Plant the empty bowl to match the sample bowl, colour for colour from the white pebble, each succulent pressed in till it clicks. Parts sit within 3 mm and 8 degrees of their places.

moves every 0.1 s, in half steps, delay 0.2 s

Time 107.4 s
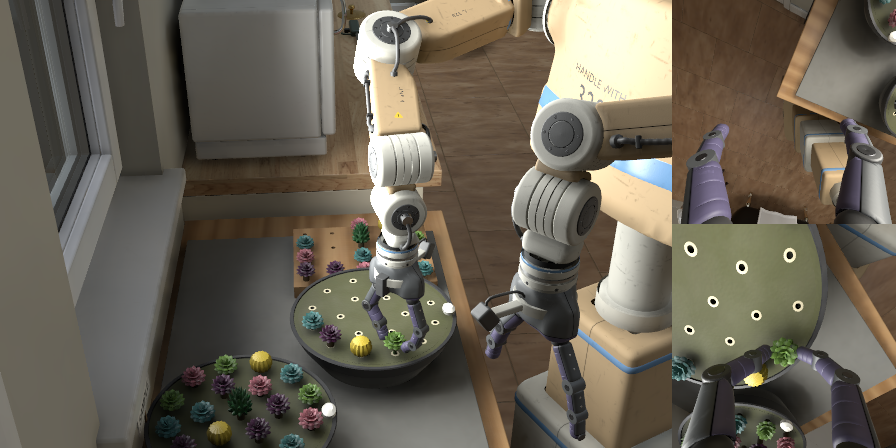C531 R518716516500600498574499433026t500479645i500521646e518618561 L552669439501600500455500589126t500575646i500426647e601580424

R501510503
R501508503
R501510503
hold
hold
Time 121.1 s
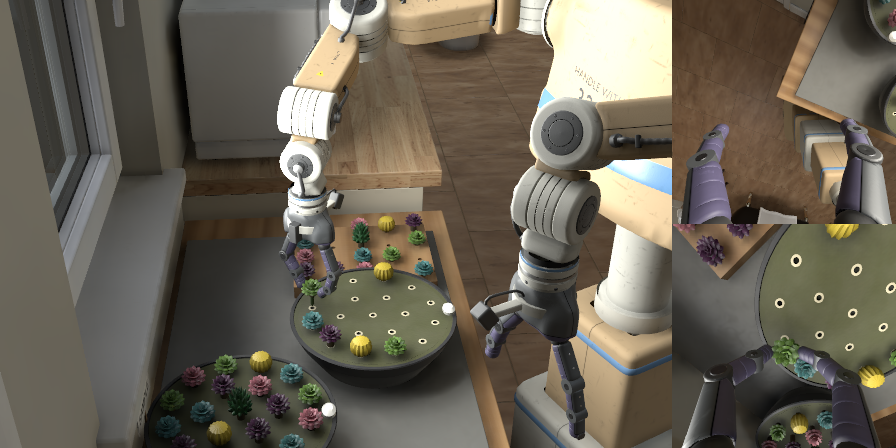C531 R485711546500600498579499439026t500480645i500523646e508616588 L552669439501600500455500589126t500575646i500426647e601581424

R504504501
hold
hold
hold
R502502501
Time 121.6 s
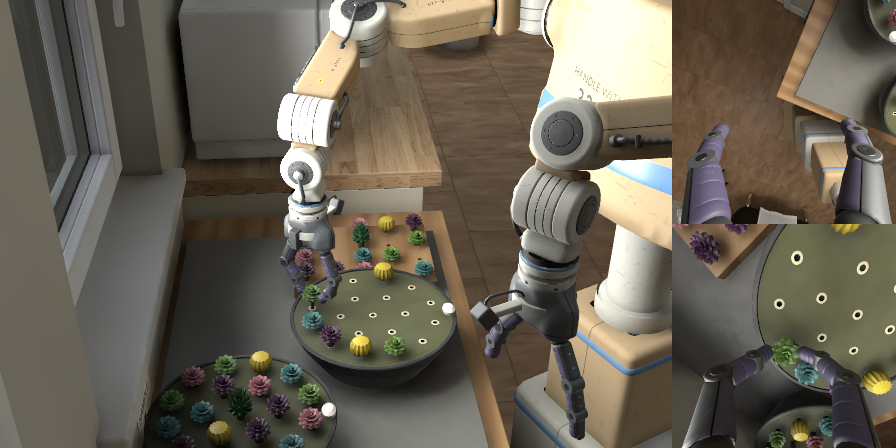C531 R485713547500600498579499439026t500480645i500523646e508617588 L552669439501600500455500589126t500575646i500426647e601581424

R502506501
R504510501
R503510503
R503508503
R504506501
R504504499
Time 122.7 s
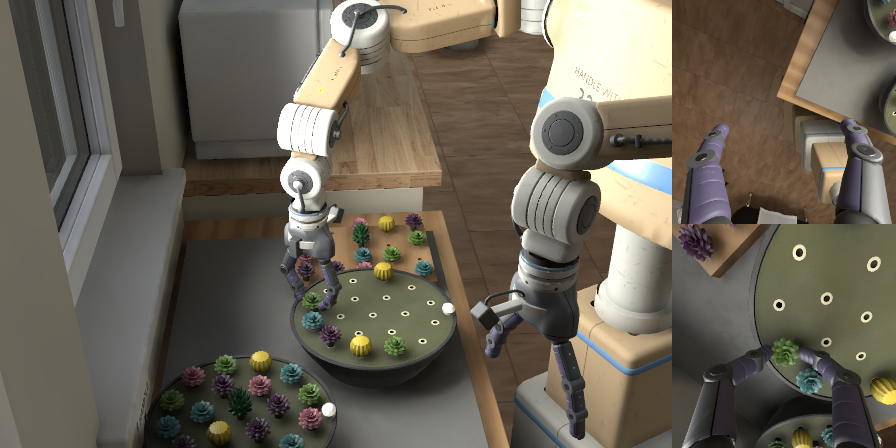C531 R485717547500600498579499439026t500480645i500522646e509620587 L552669439501600500455500589126t500575646i500426647e601581424

hold
R504500501
R504496501
R504494501
hold
R504494501
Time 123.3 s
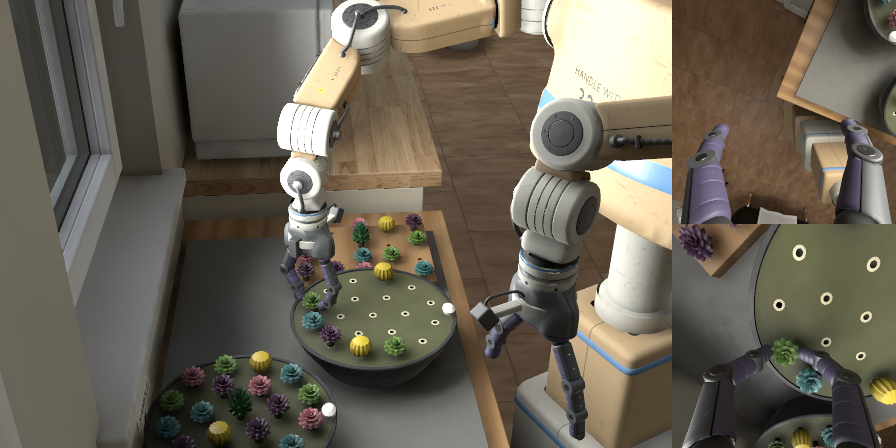C531 R485717547500600498579499439026t500480645i500522646e509620587 L552669439501600500455500589126t500575646i500426647e601581424

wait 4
Rt500513496i500480493
Rt500501500i500499500
R504494501t500498500i500502500
Rt500496500i500504500
Rt500493500i500506500
Rt500493499i500506500
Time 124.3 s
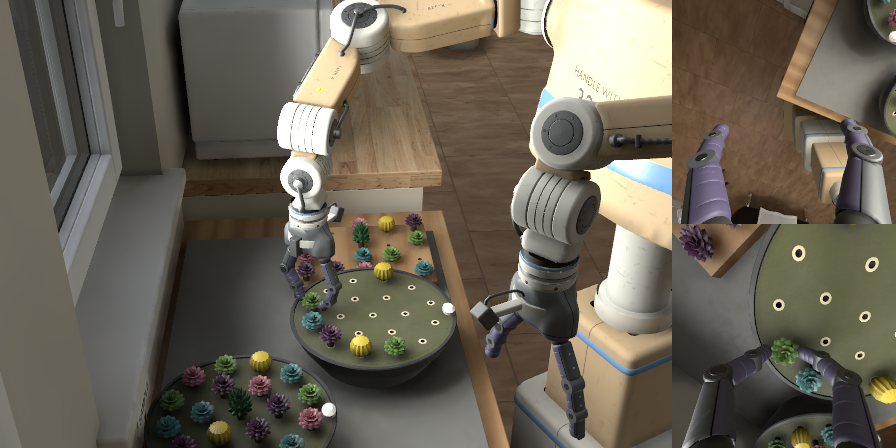C531 R485717547500600498579499439031t500477646i500525646e508620587 L552669439501600500455500589126t500575646i500426647e601581424

Rt500495500i500503500
Rt500498500
hold
hold
R504482501
R503464503
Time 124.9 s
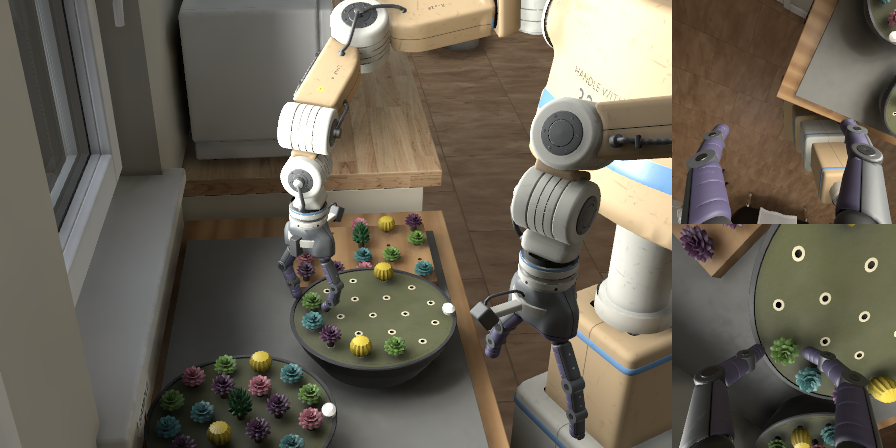C531 R485716546500600498579499439044t500469646i500530646e508620587 L552669439501600500455500589126t500575646i500426647e601581424

R506450506
R515444511500502500500
R538460531500506500500e495474541
R561482551501510498500e497486560
R575492560501512498500
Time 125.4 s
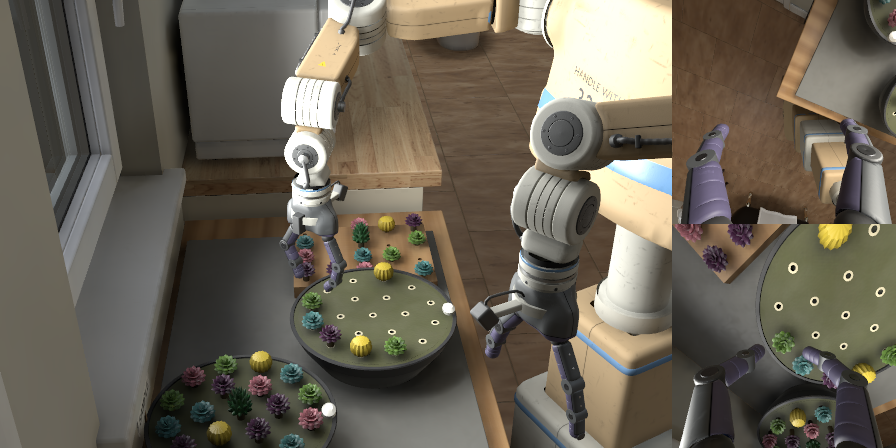C531 R489705550499600498578499437044t500470646i500530646e507613594 L552669439501600500455500589126t500575646i500426647e601580424

R578500565501512498500
R578498565501514498500
R578496563501516498500e509496557
R579496561501516498500e510490547
R580498564501516498500e512494548
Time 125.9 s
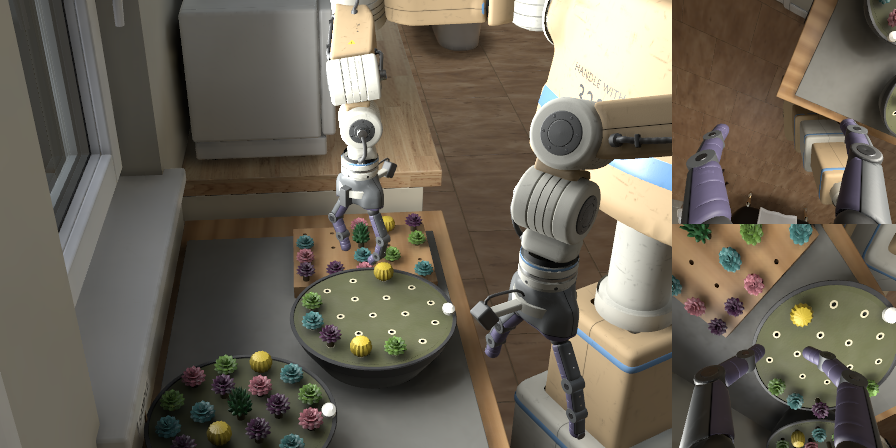C531 R509705567499600498569499428044t500470646i500530646e509612614 L552669439501600500455500589126t500575646i500426647e601581424

R578500563501516498500
R575502562501516498500
R570516556501514498500
R566536551501512498500
R542554532501508498500
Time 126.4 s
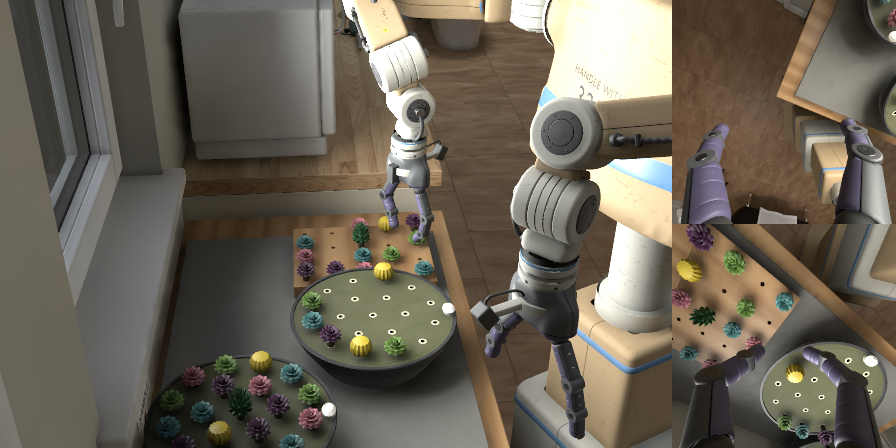C531 R530706584499600497558498418044t500470646i500530646e513614627 L552669439501600500455500589126t500575646i500426647e601581424

R520566515500504500500
R507562504502502501500
R504552501
R503536499
R502522501
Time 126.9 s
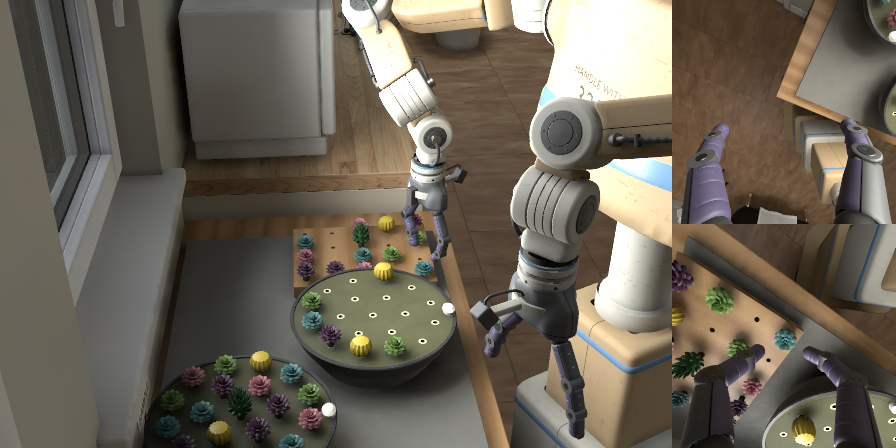C531 R536723588499600499554499416044t500470646i500530646e515626629 L552669439501600500455500589126t500575646i500426647e601581424

R502510501
hold
hold
R503496499
hold
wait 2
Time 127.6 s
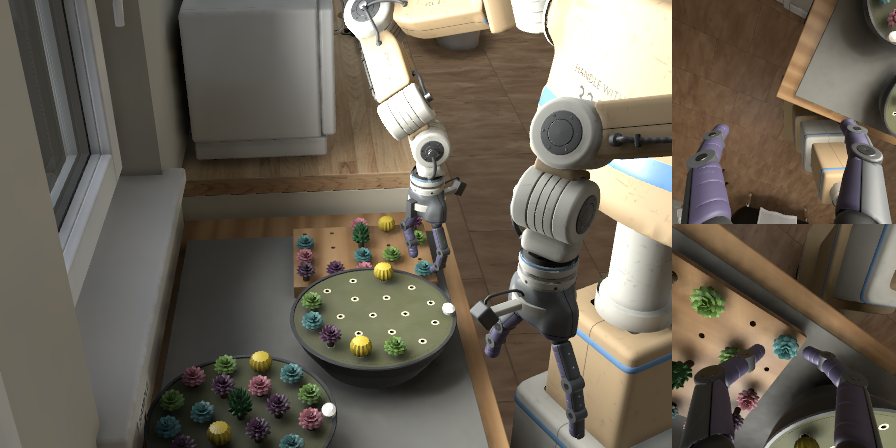C531 R536726588499600498554499416044t500470646i500530646e516628629 L552669439501600500455500589126t500575646i500426647e601581424

hold
R503498499
hold
hold
R503496499
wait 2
R503502499
R503508499
R503510499
R502510501
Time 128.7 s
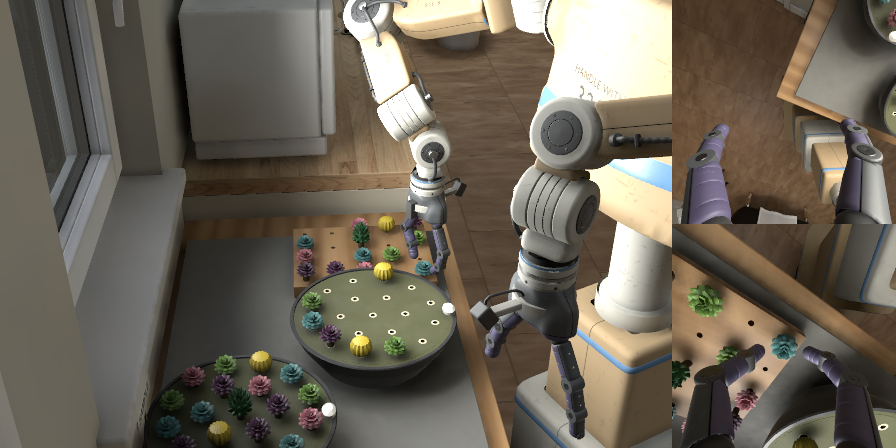C531 R536727588499600498554499416044t500470646i500530646e516629628 L552669439501600500455500589126t500575646i500426647e601581424

R502508501
R502506501
R502502501
R503500499
hold
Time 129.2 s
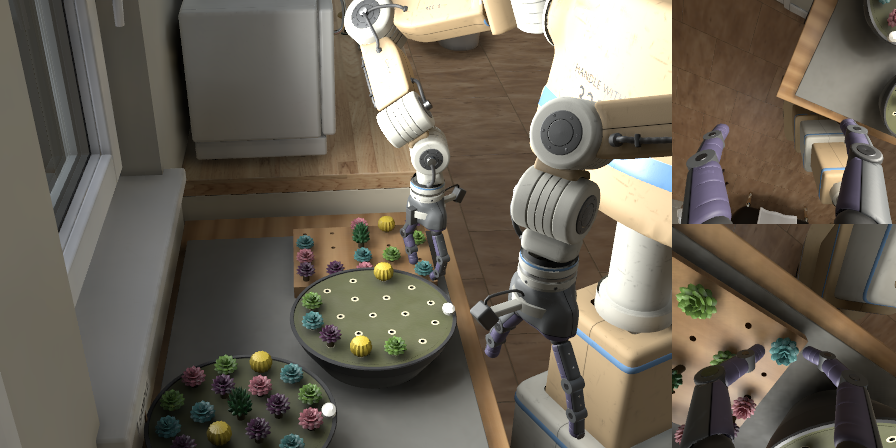C531 R536730588499600498554499416044t500470646i500530646e516630628 L552669439501600500455500589126t500575646i500426647e601581424

hold
Rt500505500i500495500
hold
Rt500505500
Rt500505500i500496500
Rt500505500i500496500
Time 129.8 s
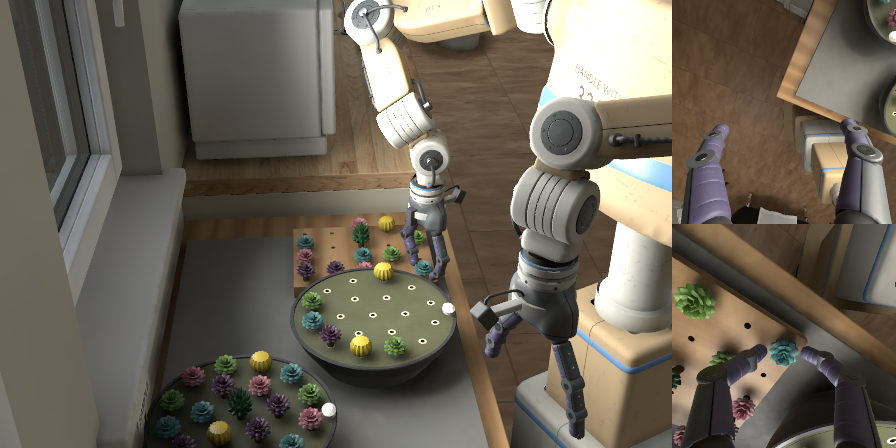C531 R536730588499600498554499416035t500474646i500526646e516630628 L552669439501600500455500589126t500575646i500426647e601581424

Rt500502500i500495500
Rt500508497i500487496
Rt500518493i500473489
Rt500526488i500464482
hold
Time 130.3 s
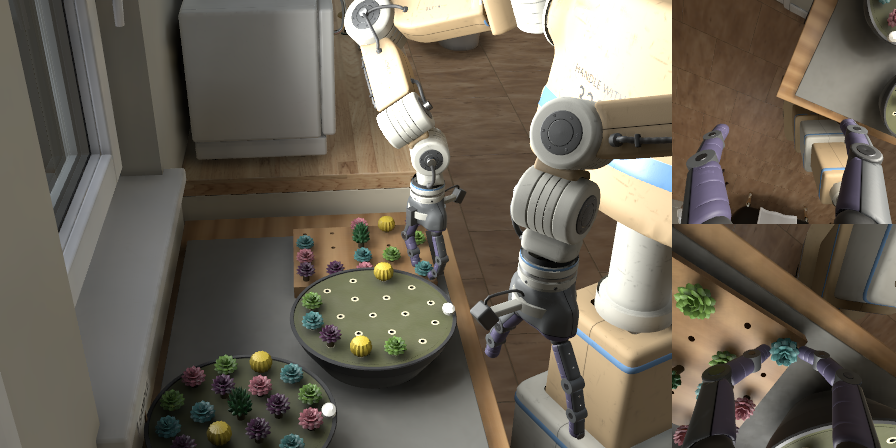C531 R536730588499600498554499416028t500478646i500523646e516630628 L552669439501600500455500589126t500575646i500426647e601581424

Rt500525489i500464482
hold
hold
R502484501
R502470501
R502458501
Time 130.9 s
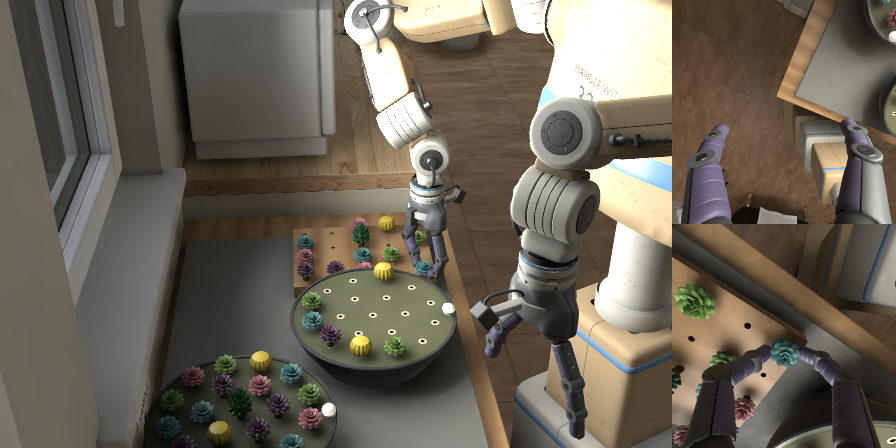C531 R536729588499600498554499416027t500479645i500523646e516630628 L552669439501600500455500589126t500575646i500426647e601581424

R502446501
R501430496500502500500
R495418490500506500500
R484416478500508500500e482438477
R472422462502508501500e474428458
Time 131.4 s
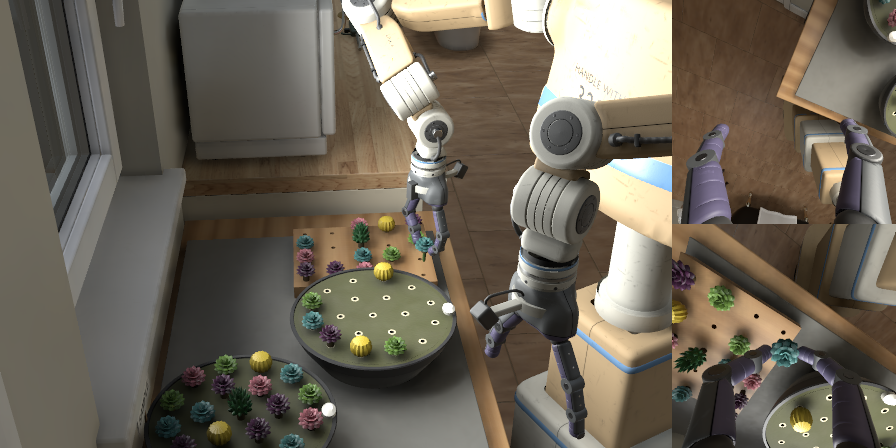C531 R535713587499600497552498415027t500479645i500523646e515620629 L552669439501600500455500589126t500575646i500426647e601581424

R458442442503510499500e474440443
R447468428503512499500
R441486422500512500500
R440494420500512500500
R440496424500510500500
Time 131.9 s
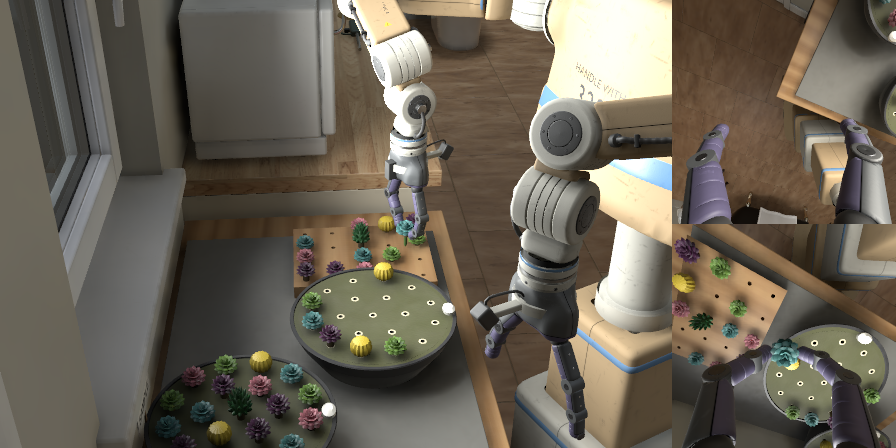C531 R522700571499600498543499410027t500479645i500523646e509608615 L552669439501600500455500589126t500575646i500426647e601581424

R440496424499510502500
R440496426499512504500e495496431
R440498426499510502500e498496428 Le495502503
R446500432497508501500e503502434
R454504441497506501500e506504437
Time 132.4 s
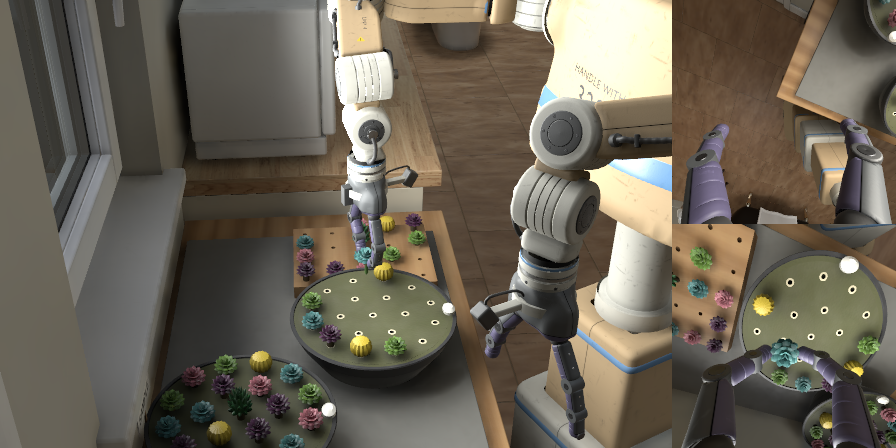C531 R505700550499600499534499406027t500479645i500522646e507607596 L552669439501600500455500589126t500575646i500426647e601580424

R472520464499504502500e507516452
R485534481499504504500
R497534497
R501524503
hold
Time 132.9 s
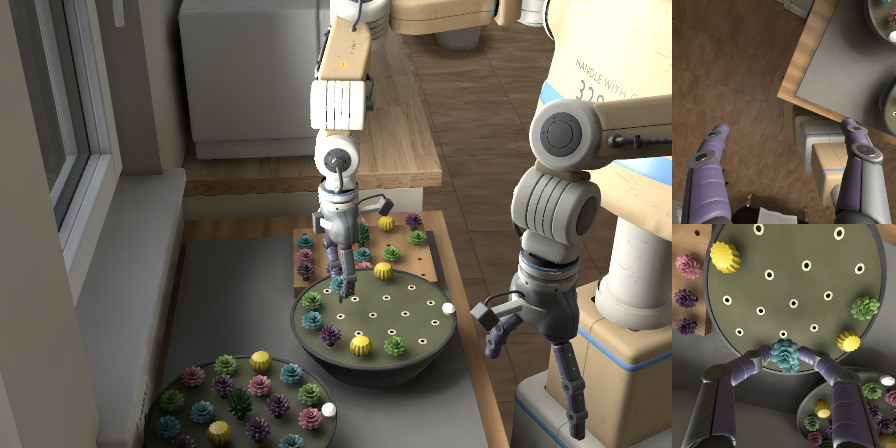C531 R498707540499600499530499405027t500479645i500522646e508612585 L552669439501600500455500589126t500575646i500426647e601580424

R501502503
R501498503
hold
hold
hold
hold
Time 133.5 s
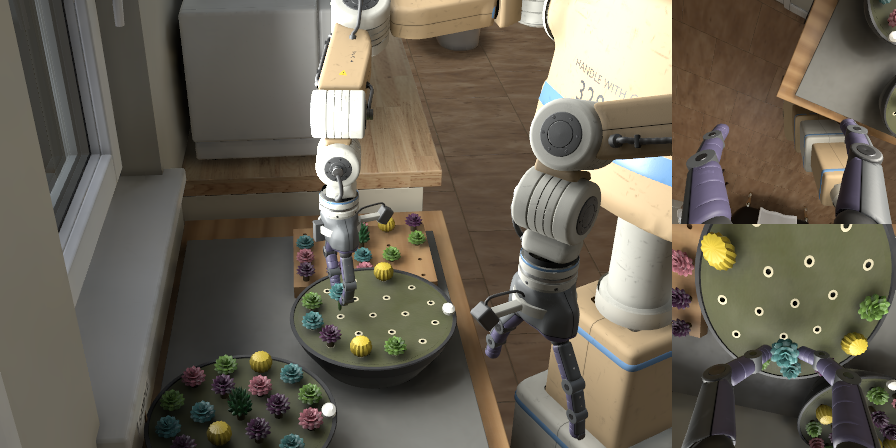C531 R498708540498600498530499405027t500479645i500522646e508613585 L552669439501600500455500589126t500575646i500426647e601580424

R503496503
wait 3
R503500503
R503504505
R503506503
R502508501
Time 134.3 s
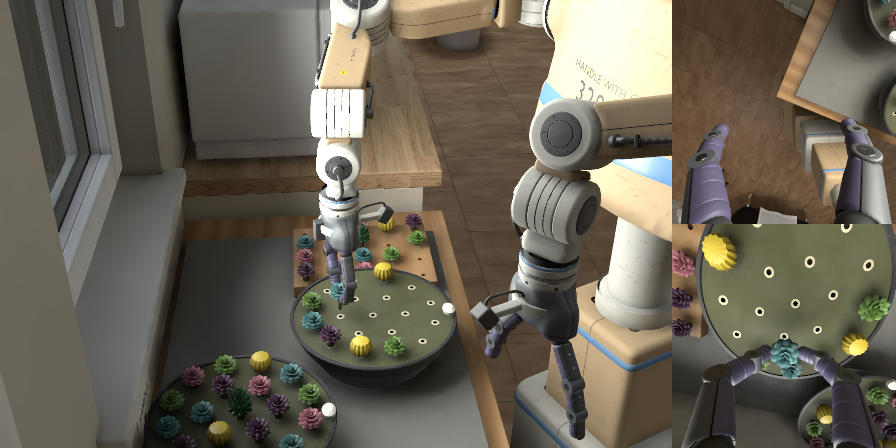C531 R498708541498600498530499405027t500479645i500522646e508613586 L552669439501600500455500589126t500575646i500426647e601580424

R502510501
R504512501
R503512503
R501510503
hold
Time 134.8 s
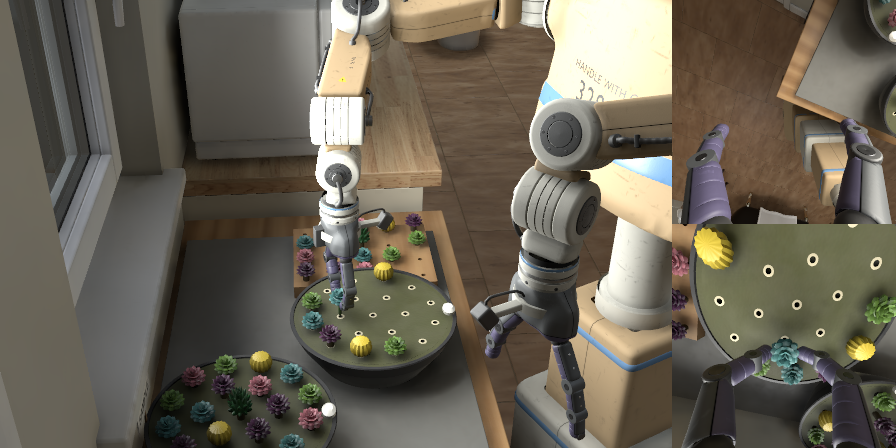C531 R498712541498600498530499405027t500479645i500522646e509615585 L552669439501600500455500589126t500575646i500426647e601580424

hold
hold
R504502501
R502508501
R502510501
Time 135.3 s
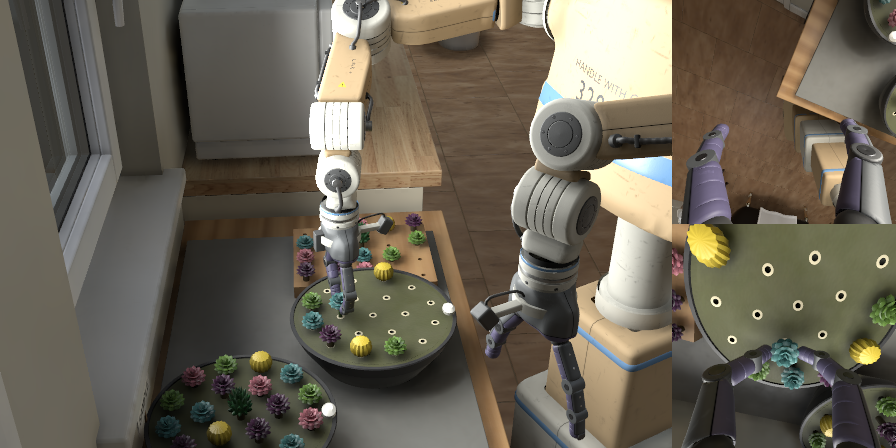C531 R498713541498600498530499405027t500479645i500523646e509616585 L552669439501600500455500589126t500575646i500426647e601580424

R504510501
R502508501
R501506503
R503506503
R501504503
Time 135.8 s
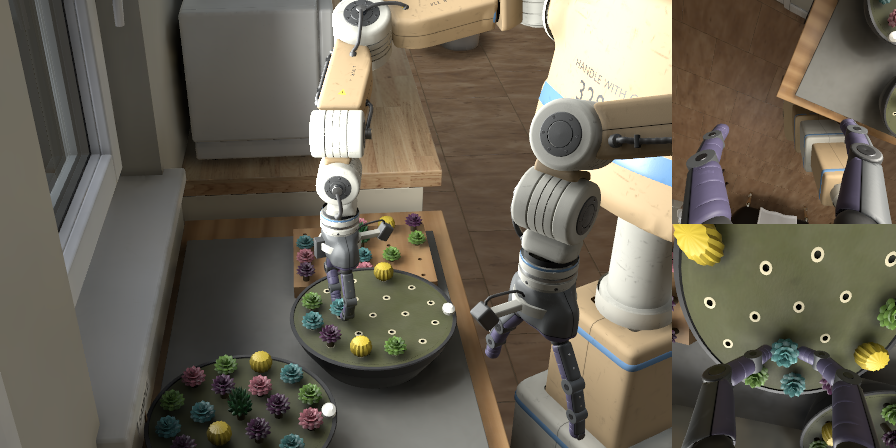C531 R498717541498600498530499405027t500479645i500523646e509618584 L552669439501600500455500589126t500575646i500426647e601580424

R502504501
R501504503
R501504503
hold
hold
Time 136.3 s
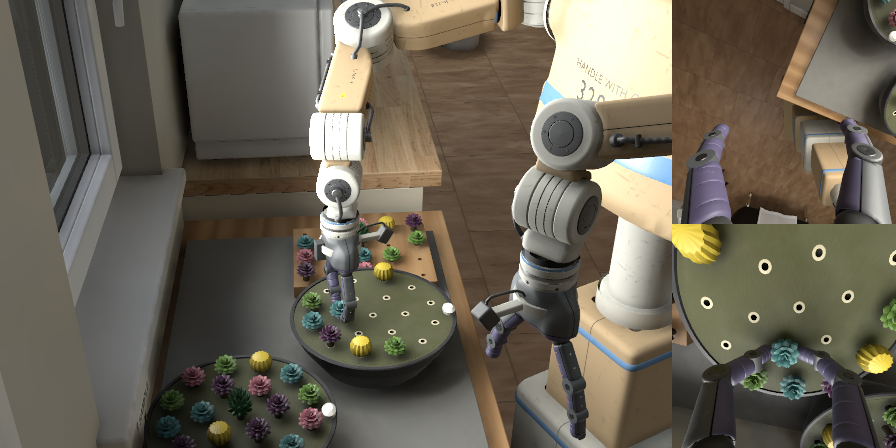C531 R498717541498600498530499405027t500479645i500522646e509619584 L553669439501600500455500589126t500575646i500426647e601580424

R503500503
R503496503
R501494503
hold
R501494503
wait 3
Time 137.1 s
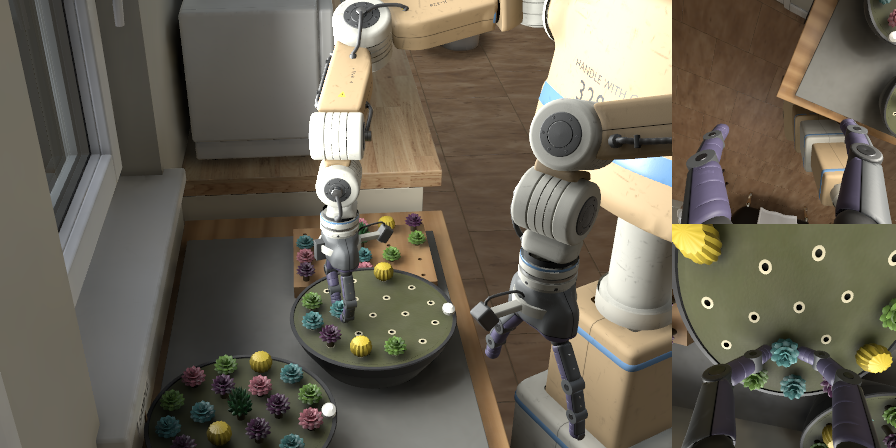C531 R498717541498600498530499405027t500479645i500523646e509618584 L552669439501600500455500589126t500575646i500426647e601580424

hold
Rt500513496i500480493
Rt500499500i500499500
Rt500498500i500502500
Rt500496500i500503500
Rt500494500i500505500
R504496501i500505500
Rt500496500i500503500
hold
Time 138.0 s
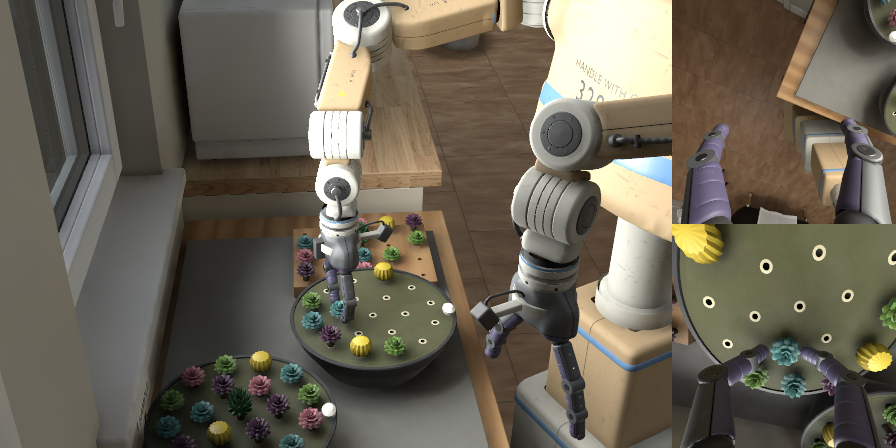C531 R498717541498600498530499405040t500472646i500529646e509618584 L552669439501600500455500589126t500575646i500426647e601580424

hold
hold
R501482503
R501464503
R504450506500498500500
R507446517500496500500
